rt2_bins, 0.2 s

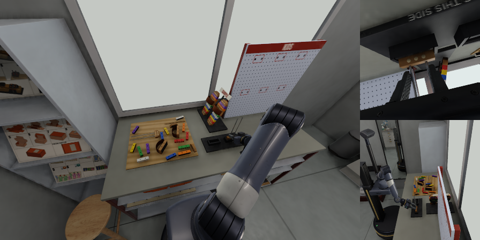R 510 -373 83, 83 0 -57, 0 100 -1, 38. Base. Head -12 43. Camera 22 135 781, 72 -15 -68, -20 -98 0

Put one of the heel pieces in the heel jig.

0 128 127 122 128 128 128 192 128 128 128 128 128
